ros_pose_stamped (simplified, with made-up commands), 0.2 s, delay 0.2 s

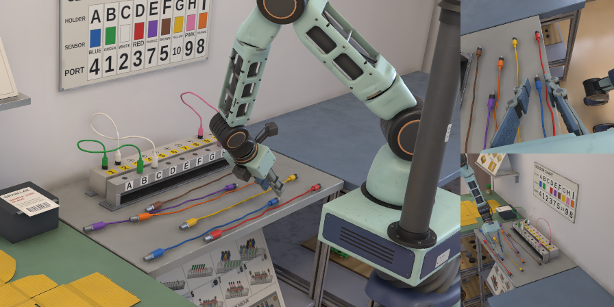R 392 -58 62, 6 -71 -70, -100 -8 0, 31. Base. Camera -614 1305 855, 59 -70 -39, -74 -67 9
pose: {position: {x: 0.3916, y: -0.0583, z: 0.0615}, orientation: {x: 0.677, y: -0.627, z: 0.285, w: 0.260}}
gripper: {position: 0.0307}
base: {forward: 0.0000, left: 0.0000, turn_left: 0.000}

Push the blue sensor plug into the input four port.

pose: {position: {x: 0.3924, y: -0.0608, z: 0.0567}, orientation: {x: 0.677, y: -0.627, z: 0.285, w: 0.259}}
gripper: {position: 0.0197}
base: {forward: 0.0000, left: -0.0001, turn_left: 0.000}
